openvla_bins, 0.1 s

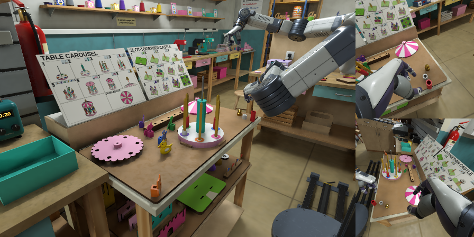R 328 -404 1231, 12 99 3, -93 13 -34, 21, tips 15 22 124, 15 72 125, 6 43 74, -10 41 66, -21 39 59. L 383 -86 1077, 23 74 63, 78 25 -57, 21, tips 15 -21 125, 15 -72 126, 6 -43 74, -10 -40 66, -21 -39 59. Base. Camera 471, 0 -92 -39

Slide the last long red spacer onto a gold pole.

128 128 128 128 128 128 56 128 128 128 128 128 128 128 128 128 128 128 128 128 128 128 131 133 134 129 128 128 56 128 128 128 128 128 128 128 128 128 128 128 128 128 128 128 128 128 128
